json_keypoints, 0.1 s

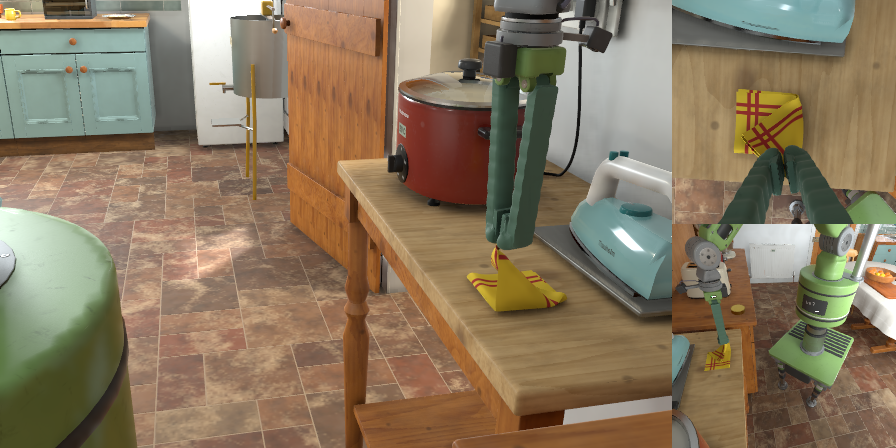R 684 -186 981, 1 0 -100, -55 -84 0, 1. Camera -81 -431 1287, 78 50 -36, 54 -84 1
{"arm": {"points": [683.5, -186.7, 1100.9, 689.9, -177.7, 981.0, 678.4, -195.2, 980.9]}}

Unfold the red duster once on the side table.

{"arm": {"points": [671.0, -198.3, 1102.9, 677.9, -191.7, 982.9, 663.6, -205.8, 983.0]}}
